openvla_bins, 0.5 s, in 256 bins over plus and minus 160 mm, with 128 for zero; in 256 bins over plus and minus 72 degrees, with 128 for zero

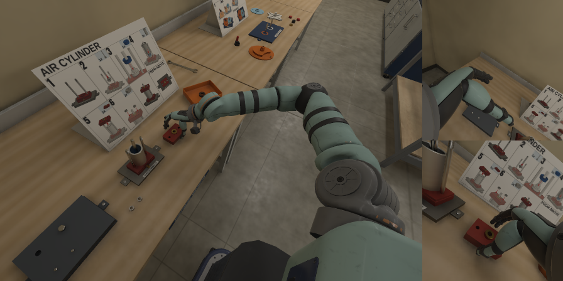R -137 -34 712, -32 65 69, -83 -54 14, 59, tips 13 5 105, 18 76 106, 3 77 105. L -286 126 177, -11 -48 87, 96 -27 -3, 81, tips 13 10 103, 18 -89 104, 3 -89 105. Base. Camera 596, 10 -58 -81

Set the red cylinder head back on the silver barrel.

128 132 133 128 128 128 205 128 119 128 128 133 127 128 130 128 128 128 128 128 128 128 255 128 128 128 128 128 128 128 128 128 128 128 128
